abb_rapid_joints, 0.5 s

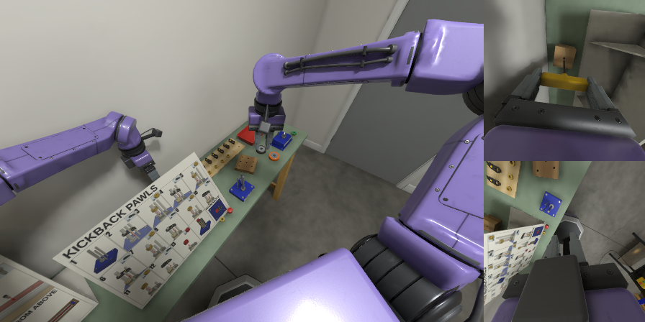R joints 159 33 28 109 -16 -84 79, 460 -220 324, 0 0 -100, -33 -94 0, 22. L joints 111 29 60 79 86 90 -48, 583 164 192, 0 1 -100, -90 -43 0, 83. Torso joints 840. Base. Camera 123 -27 692, 61 -22 -76, -35 -94 0
T_ROB_R: MoveAbsJ [158.9,32.9,27.9,108.5,-16.2,-84.1,78.9], vmax, fine, tool0;
T_ROB_R: g_MoveTo 22.5;
T_ROB_L: MoveAbsJ [110.9,28.7,59.7,79.3,85.7,89.5,-48.2], vmax, fine, tool0;
T_ROB_L: g_MoveTo 83.0;
Set_torso [840.1];
Set_base [0.0,0.0,0.0];

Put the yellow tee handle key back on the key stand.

T_ROB_L: MoveAbsJ [108.5,28.5,59.5,79.0,85.1,86.9,-46.8], vmax, fine, tool0;
T_ROB_L: g_MoveTo 73.4;
